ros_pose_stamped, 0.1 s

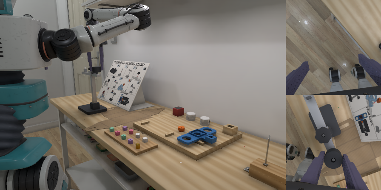R 359 -291 252, 0 -3 -100, 5 -100 3, 44. L 508 92 247, 0 0 -100, 0 -100 0, 128. Base. Camera -729 -469 359, 97 -5 -23, -6 -100 -1
right_pose: {position: {x: 0.3587, y: -0.2914, z: 0.2523}, orientation: {x: 1.000, y: 0.026, z: 0.001, w: 0.015}}
right_gripper: {position: 0.0444}
left_pose: {position: {x: 0.5081, y: 0.0921, z: 0.2466}, orientation: {x: -1.000, y: 0.000, z: 0.000, w: 0.000}}
left_gripper: {position: 0.1280}
base: {forward: 0.0000, left: 0.0000, turn_left: 0.000}

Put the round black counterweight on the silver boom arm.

right_pose: {position: {x: 0.3587, y: -0.2914, z: 0.2443}, orientation: {x: 1.000, y: 0.025, z: 0.002, w: 0.014}}
right_gripper: {position: 0.0345}
left_pose: {position: {x: 0.5081, y: 0.0922, z: 0.2466}, orientation: {x: -1.000, y: 0.000, z: 0.000, w: 0.000}}
